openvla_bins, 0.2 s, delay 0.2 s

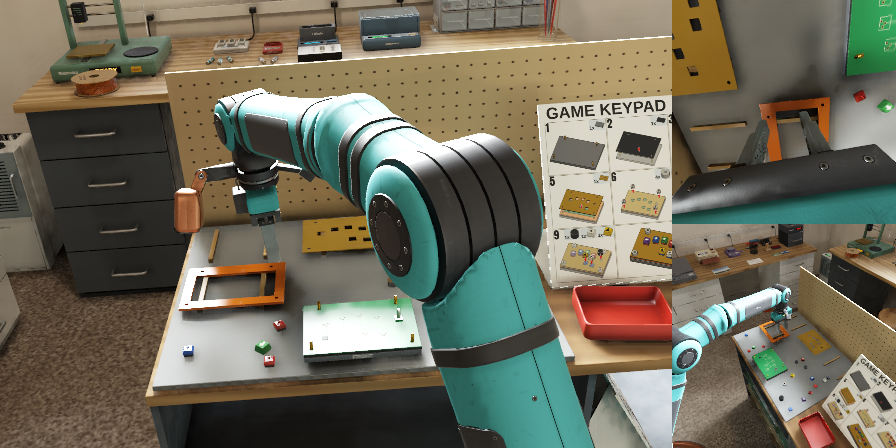R -106 37 1163, 12 86 49, 16 48 -87, 44. Base. Camera 1412, -6 -87 -49

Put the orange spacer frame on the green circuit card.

121 130 135 129 131 132 101 128 128 128
